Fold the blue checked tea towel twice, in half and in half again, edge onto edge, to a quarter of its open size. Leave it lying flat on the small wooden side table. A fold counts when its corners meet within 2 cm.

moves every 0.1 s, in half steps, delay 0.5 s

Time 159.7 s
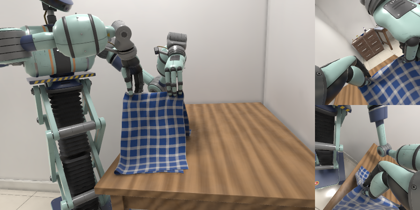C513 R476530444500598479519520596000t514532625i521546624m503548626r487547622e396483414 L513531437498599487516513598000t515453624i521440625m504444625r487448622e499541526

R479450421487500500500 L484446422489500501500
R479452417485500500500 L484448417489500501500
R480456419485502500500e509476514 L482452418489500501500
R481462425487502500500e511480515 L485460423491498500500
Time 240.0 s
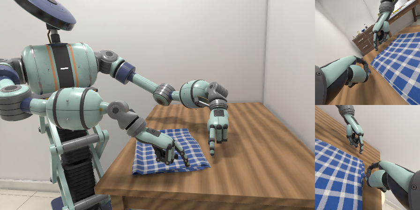C513 R503580396509600498597491477000t533578594i529610621m505540564r490538559e392524413 L546582422496598481519519596000t532422594i528390621m506460564r490463558e505550518

hold
hold
R495498504 L499498503
R495502504 L499502503498500501500
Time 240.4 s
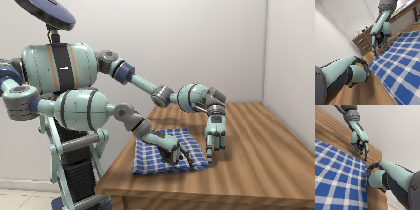C513 R506583399510599498597490477000t533578594i529610621m505540564r490538559e395525415 L543585417496598480518520596000t532422594i528390621m506460564r490463558e503551515

R494504507 L496504502
R494502505 L496504502
R495500504
R495500504 L497500503
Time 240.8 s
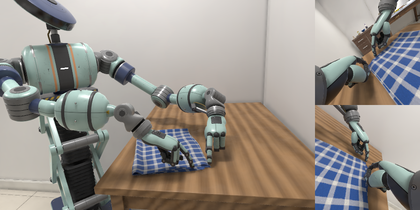C513 R506583399510599498597490477000t533578594i529610621m505540564r490538559e395526416 L543586417496598480518521596000t532422594i528390621m506460564r490463558e503551515

L497500503
R494500505 L496500502
L496500502
hold
